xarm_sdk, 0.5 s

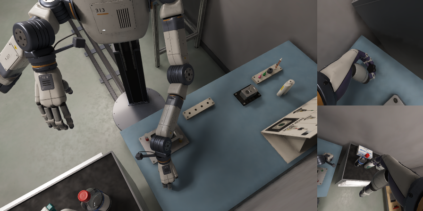R 544 -154 551, 0 0 -100, 100 0 0, 96, tips 15 -12 123, 21 106 124, 4 106 125, -13 107 122, -28 104 102. L 695 103 25, 0 1 -100, -99 -10 0, 24, tips 15 -29 124, 24 -68 125, 6 -68 125, -10 -41 57, -22 -41 52. Base. Camera 907 81 1156, -47 4 -88, 15 99 -4
right.set_servo_cartesian([543.9, -154.4, 550.7, 180.0, 0.0, 90.0])
right.set_gripper_position(850)
right.move_thumb(15.0, -12.0, 123.1)
right.move_index(21.1, 105.6, 124.2)
right.move_middle(4.0, 106.2, 125.3)
right.move_ring(-12.5, 106.7, 121.6)
right.move_little(-28.1, 104.4, 102.2)
left.set_servo_cartesian([694.8, 103.1, 24.7, -179.8, 0.4, -84.2])
left.set_gripper_position(215)
left.move_thumb(15.1, -28.9, 123.6)
left.move_index(23.9, -67.9, 125.2)
left.move_middle(5.7, -68.3, 124.8)
left.move_ring(-9.7, -41.2, 57.3)
left.move_little(-21.6, -41.2, 51.8)
base.move(0.0, 0.0, 0.0)

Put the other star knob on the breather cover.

left.set_servo_cartesian([694.7, 102.7, 67.6, -179.8, 0.4, -84.2])
left.set_gripper_position(86)
left.move_thumb(16.5, -48.1, 117.5)
left.move_index(22.6, -58.2, 122.9)
left.move_middle(5.3, -58.5, 121.4)
left.move_ring(-10.6, -42.8, 55.6)
left.move_little(-21.5, -42.1, 50.9)
base.move(0.0, -0.1, 0.0)
